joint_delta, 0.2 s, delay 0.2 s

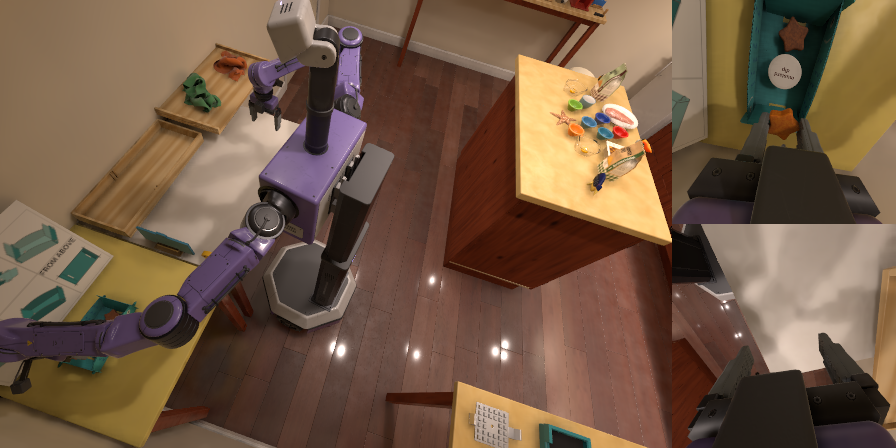R joints 131 69 49 132 -53 -95 -7, 383 -249 973, 0 0 -100, 100 5 0, 94. L joints 110 87 56 63 -55 -93 -75, 393 704 893, -1 0 -100, -97 -23 1, 41. Torso joints 756. Base. Camera -180 543 1865, 11 -49 -86, -89 -43 13

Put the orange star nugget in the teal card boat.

L492476492483513514483492 B500500500
